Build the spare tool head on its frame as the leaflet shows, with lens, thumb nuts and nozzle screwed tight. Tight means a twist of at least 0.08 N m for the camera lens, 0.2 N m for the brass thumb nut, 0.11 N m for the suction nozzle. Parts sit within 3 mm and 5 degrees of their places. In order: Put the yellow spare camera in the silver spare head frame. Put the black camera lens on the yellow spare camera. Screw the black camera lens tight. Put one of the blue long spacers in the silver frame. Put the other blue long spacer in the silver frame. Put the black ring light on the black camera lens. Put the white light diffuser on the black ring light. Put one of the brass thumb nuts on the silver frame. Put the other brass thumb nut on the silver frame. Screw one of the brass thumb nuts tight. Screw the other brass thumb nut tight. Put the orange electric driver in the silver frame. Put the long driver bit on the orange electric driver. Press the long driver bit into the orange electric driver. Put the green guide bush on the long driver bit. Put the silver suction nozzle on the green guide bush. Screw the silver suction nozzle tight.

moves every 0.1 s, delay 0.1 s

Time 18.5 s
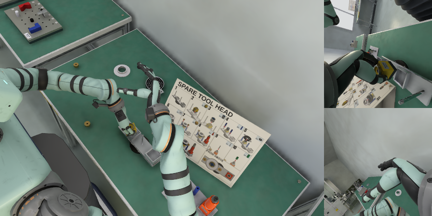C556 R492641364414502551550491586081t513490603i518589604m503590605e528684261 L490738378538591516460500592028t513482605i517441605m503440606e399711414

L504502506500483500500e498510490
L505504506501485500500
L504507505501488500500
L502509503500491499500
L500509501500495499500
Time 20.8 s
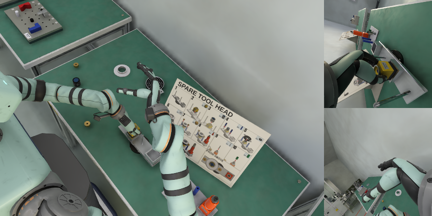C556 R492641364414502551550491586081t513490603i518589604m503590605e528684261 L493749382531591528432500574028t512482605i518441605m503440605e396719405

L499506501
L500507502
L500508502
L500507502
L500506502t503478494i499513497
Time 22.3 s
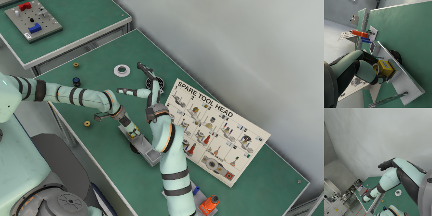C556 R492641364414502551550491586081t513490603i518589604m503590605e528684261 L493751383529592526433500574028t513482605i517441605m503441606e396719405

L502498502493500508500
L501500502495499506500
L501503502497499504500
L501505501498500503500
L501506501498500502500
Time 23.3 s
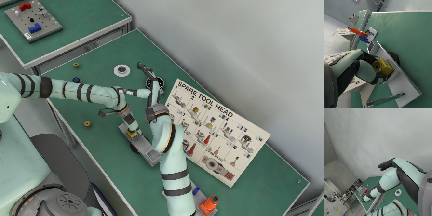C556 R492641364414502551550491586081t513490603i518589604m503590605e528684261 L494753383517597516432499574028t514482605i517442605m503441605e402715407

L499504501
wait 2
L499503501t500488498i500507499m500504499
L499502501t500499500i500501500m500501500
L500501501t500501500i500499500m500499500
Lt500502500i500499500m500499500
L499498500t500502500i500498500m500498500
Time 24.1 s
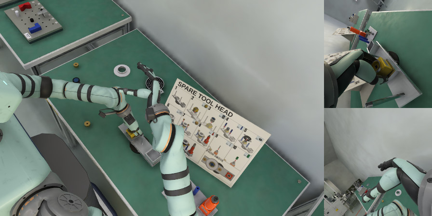C556 R492641364414502551550491586081t513490603i518589604m503590605e528684261 L494754383516597516432499574032t513484605i517440606m503439605e402715407

L498496499t500502500i500498500m500497500
L497496499501500498500t500507500i500492500m500492500
L496496498503500495500t500505500
L495495497507500492500m500495500
L495494496510500489500
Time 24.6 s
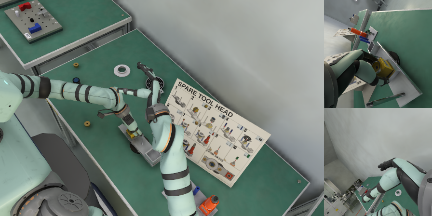C556 R492641364414502551550491586081t513490603i518589604m503590605e528684261 L494753383521596520432500574045t513490605i517433606m503432606e400716407

L494493495511500488500
L494493495510500488500
L495495497508500490500
L496496498505500494500
L498497499502500497500
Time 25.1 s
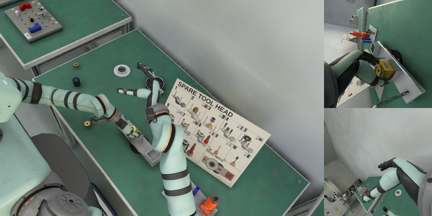C556 R492641364414502551550491586081t513490603i518589604m503590605e528684261 L492750381539585536432500574046t513490605i517432606m503431606e392721403

L499499499
hold
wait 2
Lt499493500i500505500m500505500
hold
Lm500506500
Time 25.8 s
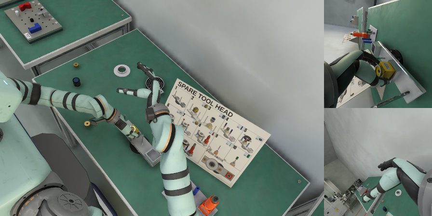C556 R492641364414502551550491586081t513490603i518589604m503590605e528684261 L492750381540584537432500574045t513489605i517432606m503432606e391722403

Lt500495500i500506500m500506500
Lt500499500i500506500m500506500
Li500506500m500506500
Li500504500m500501500
Lt501486497i500508498m500504498
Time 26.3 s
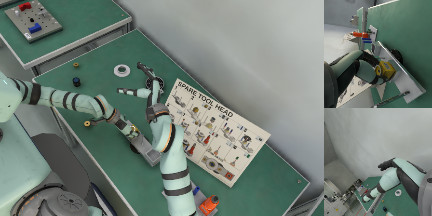C556 R492641364414502551550491586081t513490603i518589604m503590605e528684261 L492750381540584537432500574032t512485605i517440606m503440606e391722403

Lt502473492i500515495m501507497
Lt504465487i500520493m501511496
L499497500
L499495500499500501500i499521492m500512496e502500499
L499495500498500503500
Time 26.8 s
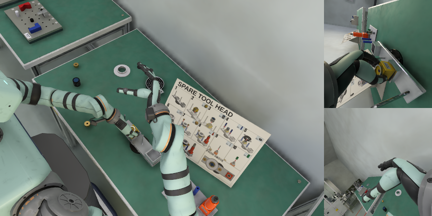C556 R492641364414502551550491586081t513490603i518589604m503590605e528684261 L492750381540584537432500574028t513482604i519442606m504441605e391722403

L500496501496500505500
L501497502495500506500
L501497501496500505500
L499498501497500503500
L499497500
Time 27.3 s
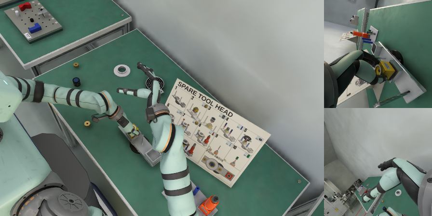C556 R492641364414502551550491586081t513490603i518589604m503590605e528684261 L492749382533589531432499574028t513482605i519442605m504441605e395720405

hold
hold
hold
L499499500
hold
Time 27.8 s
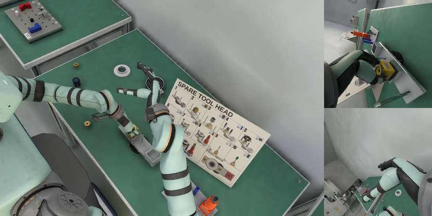C556 R492641364414502551550491586081t513490603i518589604m503590605e528684261 L492748382532590530432500574028t513482605i518442605m504441605e395719405

hold
hold
L499498500500500501500
L499498500498500503500
L500499501496500504500
L501500502496500504500
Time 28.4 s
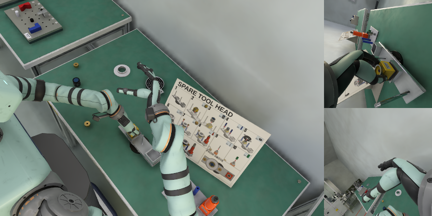C556 R492641364414502551550491586081t513490603i518589604m503590605e528684261 L493748382530591529432499574028t513482605i518442605m503441605e396719405

L501501502497500504500
L500503501497500504500
L500503500
L500503501499500501500
L499503501499500501500
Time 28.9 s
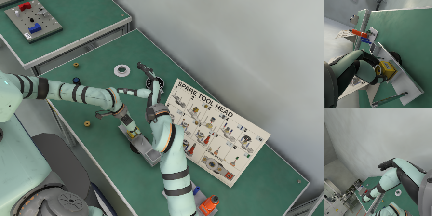C556 R492641364414502551550491586081t513490603i518589604m503590605e528684261 L493750382524594523432499574028t513482605i518442605m503441605e398717407

L499503500
L499502500
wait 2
Lt502482496i499511497m500506498
L499499500t500501500i500501500m500501500
Li500499500m500499500
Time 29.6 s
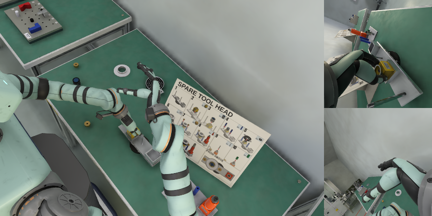C556 R492641364414502551550491586081t513490603i518589604m503590605e528684261 L493752383523595522432499574028t513482605i518441605m503441605e399717406

L499498500t500501500i500498500m500498500
Lt500501500i500498500m500498500
L499497500t500502500i500498500m500497500
L498494499t500508499i500492500m500492500
L497490498t500507500
L495485497t500504500m500495500
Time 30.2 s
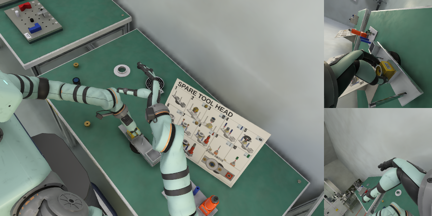C556 R492641364414502551550491586081t513490603i518589604m503590605e528684261 L493751382523595522432499574037t513487605i518437606m503436605e399717407

L495482496
L496485497
L497489498t500499500
L497494499
L498497499i499500500
